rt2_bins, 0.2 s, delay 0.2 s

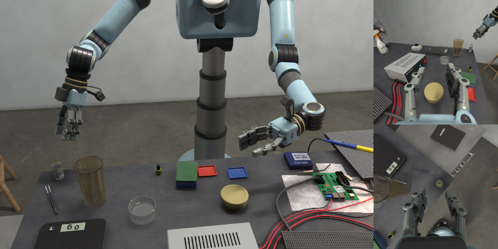R 489 -546 148, 35 -32 -88, -75 -66 -5, 45. L 649 -24 170, 36 -92 -15, -93 -36 -9, 50. Camera 1334 -270 696, -84 9 -54, 11 99 0

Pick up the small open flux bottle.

0 128 127 128 128 128 129 144 128 128 128 128 128 128 133
